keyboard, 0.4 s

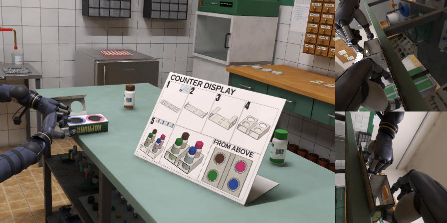R -319 471 1324, 69 14 70, -49 -62 61, 21, tips 15 22 125, 15 72 126, 6 43 74, -10 40 66, -21 39 59. L -350 499 1464, 80 40 45, -48 -1 88, 20, tips 15 -22 124, 15 -71 125, 6 -43 74, -10 -40 66, -22 -39 59. Base. Camera 510, 2 29 96, 100 -6 0

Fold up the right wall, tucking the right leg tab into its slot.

R> a1 r1 w2 x2 thumb 0 1 0 L> x1 thumb 0 -1 0
